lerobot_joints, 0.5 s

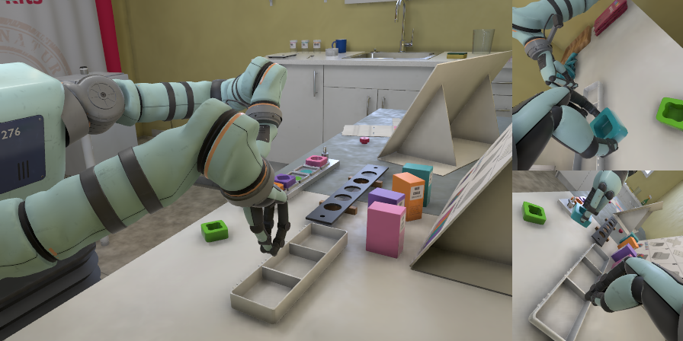R joints 94 14 -40 58 106 -93 -5, 599 114 88, 0 0 -100, 6 100 0, 0, tips 11 42 102, 18 38 104, 4 40 104. L joints 48 81 -16 115 127 -82 2, 491 259 99, 1 -1 -100, -45 89 -1, 25, tips 13 -14 104, 13 -64 105, 5 -38 53. Torso joints 130. Base. Camera 873 -328 384, -51 79 -33, 85 53 -5
{"right_j1.pos": 93.6, "right_j2.pos": 13.8, "right_j3.pos": -39.6, "right_j4.pos": 57.5, "right_j5.pos": 106.3, "right_j6.pos": -93.0, "right_j7.pos": -5.3, "right_grip.pos": 0, "right_thumb_x.pos": 11.4, "right_thumb_y.pos": 41.5, "right_thumb_z.pos": 102.0, "right_index_x.pos": 17.7, "right_index_y.pos": 37.6, "right_index_z.pos": 103.8, "right_middle_x.pos": 3.7, "right_middle_y.pos": 40.0, "right_middle_z.pos": 104.1, "left_j1.pos": 47.7, "left_j2.pos": 81.1, "left_j3.pos": -16.1, "left_j4.pos": 115.0, "left_j5.pos": 126.7, "left_j6.pos": -82.3, "left_j7.pos": 1.9, "left_grip.pos": 30, "left_thumb_x.pos": 12.6, "left_thumb_y.pos": -13.8, "left_thumb_z.pos": 104.3, "left_index_x.pos": 12.6, "left_index_y.pos": -64.3, "left_index_z.pos": 105.1, "left_middle_x.pos": 5.4, "left_middle_y.pos": -37.6, "left_middle_z.pos": 53.2, "t1.pos": 130.4, "forward.pos": 0.0, "left.pos": 0.0, "turn_left.pos": 0.0}

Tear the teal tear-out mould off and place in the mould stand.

{"right_j1.pos": 93.6, "right_j2.pos": 13.7, "right_j3.pos": -39.5, "right_j4.pos": 57.3, "right_j5.pos": 106.3, "right_j6.pos": -93.1, "right_j7.pos": -5.4, "right_grip.pos": 0, "right_thumb_x.pos": 15.9, "right_thumb_y.pos": 61.9, "right_thumb_z.pos": 90.2, "right_index_x.pos": 15.7, "right_index_y.pos": 23.8, "right_index_z.pos": 95.3, "right_middle_x.pos": 4.2, "right_middle_y.pos": 32.5, "right_middle_z.pos": 100.0, "left_j1.pos": -0.7, "left_j2.pos": 88.7, "left_j3.pos": 27.3, "left_j4.pos": 112.1, "left_j5.pos": 123.7, "left_j6.pos": -75.8, "left_j7.pos": 5.1, "left_grip.pos": 12, "left_thumb_x.pos": 14.5, "left_thumb_y.pos": -35.7, "left_thumb_z.pos": 99.2, "left_index_x.pos": 14.9, "left_index_y.pos": -42.6, "left_index_z.pos": 100.0, "left_middle_x.pos": 5.4, "left_middle_y.pos": -37.2, "left_middle_z.pos": 53.4, "t1.pos": 129.7, "forward.pos": 0.0, "left.pos": -0.2, "turn_left.pos": 0.0}
